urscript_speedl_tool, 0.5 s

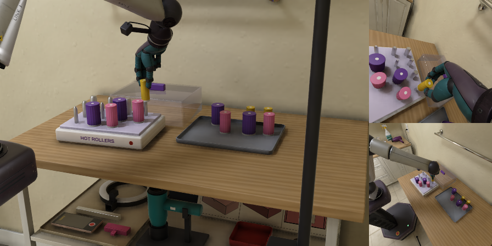R -116 340 1297, -2 100 0, -46 -1 89, 16, tips 15 29 124, 24 63 126, 6 58 125, -10 43 56, -22 41 51. Base. Camera 488, -1 34 94, 100 2 0

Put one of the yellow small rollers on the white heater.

speedl(in_tool([-0.001, -0.001, 0.025, 0.00, 0.00, 0.00]), a=5)
rq_move(253)
set_thumb([0.000, 0.000, 0.000])
set_index([0.000, 0.000, 0.000])
set_middle([0.000, 0.000, 0.000])
set_ring([0.000, 0.000, 0.000])
set_little([0.000, 0.000, 0.000])
set_base([0.000, 0.000, 0.000])
